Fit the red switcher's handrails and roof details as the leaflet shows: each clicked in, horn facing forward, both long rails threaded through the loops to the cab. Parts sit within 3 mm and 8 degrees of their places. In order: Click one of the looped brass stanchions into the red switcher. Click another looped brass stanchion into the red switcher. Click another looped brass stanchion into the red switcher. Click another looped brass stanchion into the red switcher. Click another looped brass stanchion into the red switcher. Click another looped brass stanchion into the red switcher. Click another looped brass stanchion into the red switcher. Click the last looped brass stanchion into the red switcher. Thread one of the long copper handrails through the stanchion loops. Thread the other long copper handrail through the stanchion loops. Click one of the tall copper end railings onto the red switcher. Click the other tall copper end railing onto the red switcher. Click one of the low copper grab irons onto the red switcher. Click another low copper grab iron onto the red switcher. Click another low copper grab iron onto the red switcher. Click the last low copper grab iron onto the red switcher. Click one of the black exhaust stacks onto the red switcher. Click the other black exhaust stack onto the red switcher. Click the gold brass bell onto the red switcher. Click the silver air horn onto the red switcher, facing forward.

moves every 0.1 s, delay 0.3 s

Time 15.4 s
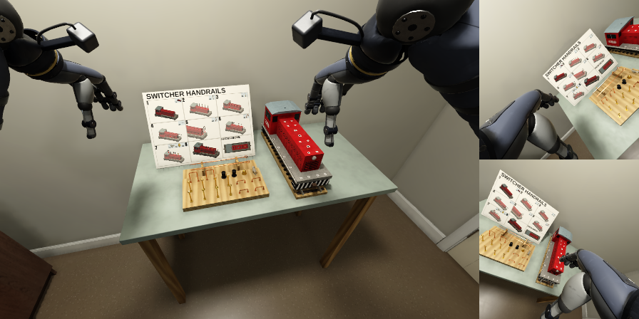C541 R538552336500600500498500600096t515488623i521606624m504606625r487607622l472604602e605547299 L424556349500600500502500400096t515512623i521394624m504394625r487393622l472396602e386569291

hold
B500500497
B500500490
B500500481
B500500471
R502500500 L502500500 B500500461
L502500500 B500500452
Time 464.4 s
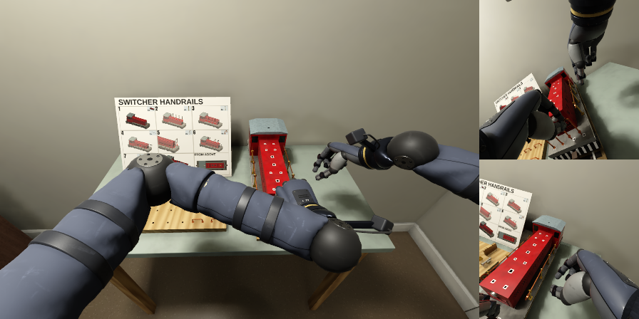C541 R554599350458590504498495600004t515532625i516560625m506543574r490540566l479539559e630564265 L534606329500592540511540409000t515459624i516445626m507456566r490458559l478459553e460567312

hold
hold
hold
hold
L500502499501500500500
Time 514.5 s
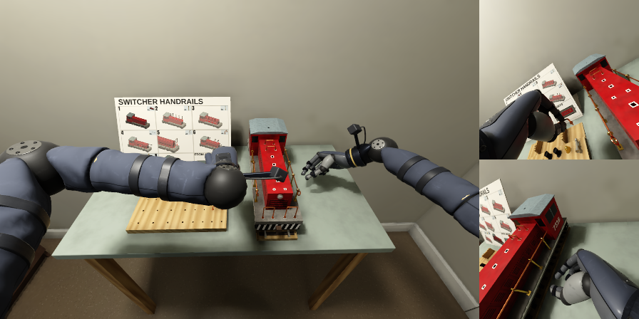C541 R556621370426559469484529594004t515532625i516560625m506543574r490540566l479539559e615579285 L497597349499592540514539409000t515460624i517446625m507456567r490459559l478460554e422557312

L536498506
L533502507
L527506507e527501500
L520508507
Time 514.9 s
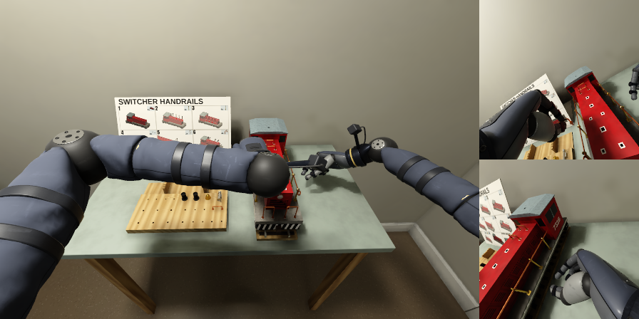C541 R556621370426559469484529594004t515532625i516560625m506543574r490540566l479539559e615579285 L515592351499592540514540409000t515460624i517446625m507456567r490459559l478460554e438556314

L513509507
L508509505
L504506503
L501504501
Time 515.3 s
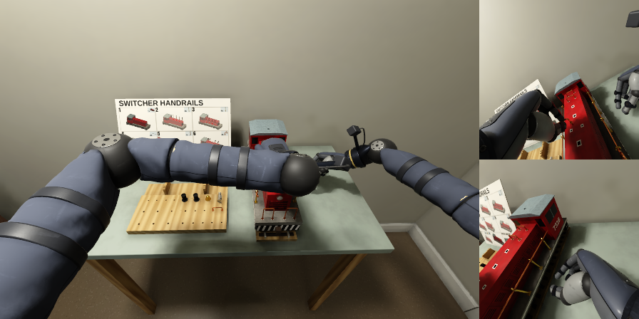C541 R556623370426559469484529594004t515532625i516560625m506543574r490540566l479539559e615580285 L524596354499592540514540409000t515460624i517446625m507456567r490459559l478460554e448559314

L500502500
hold
hold
hold
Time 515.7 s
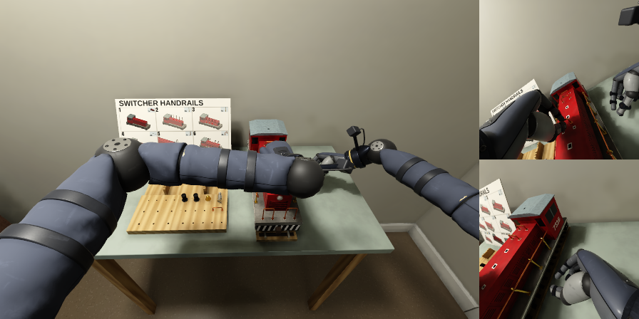C541 R556623370426559469484529594004t515532625i516560625m506543574r490540566l479539559e615580285 L526599355499592540514540409000t515460624i517446625m507456567r490459559l478460554e449560314

hold
hold
hold
L499502499500501501500
L498503498500502502500
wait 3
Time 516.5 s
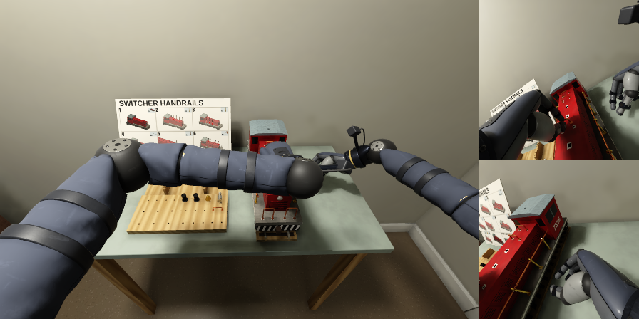C541 R556623370426559469484529594004t515532625i516560625m506543574r490540566l479539559e615580285 L525600355498592540512540409000t515460624i517446625m507456567r490459559l478460554e448560314

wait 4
L500500501
hold
hold
L500501499
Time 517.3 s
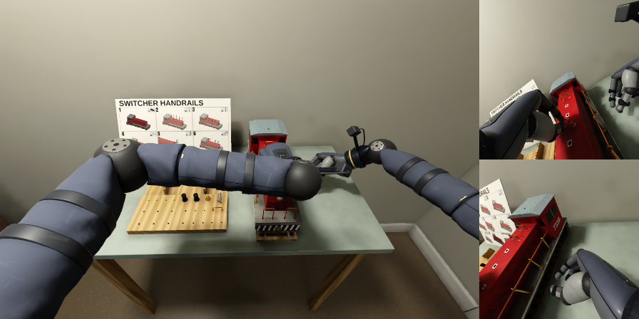C541 R556623370426559469484529594004t515532625i516560625m506543574r490540566l479539559e615580285 L525600355498591540512540409000t515460624i517446625m507456567r490459559l478460554e448560314

hold
L500501500
L500501500
L500502500
L500502500
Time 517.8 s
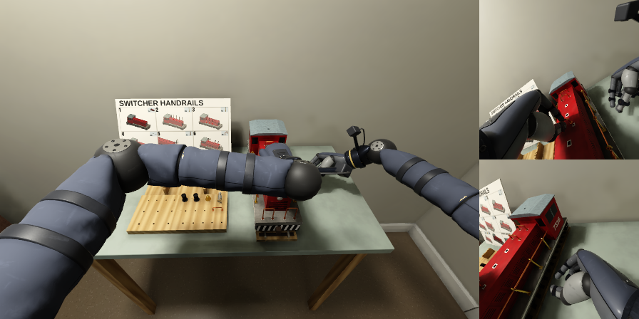C541 R556623370426559469484529594004t515532625i516560625m506543574r490540566l479539559e615580285 L525600355498592540512540409000t515460624i517446625m507456567r490459559l478460554e448560314

L500502500
hold
hold
hold
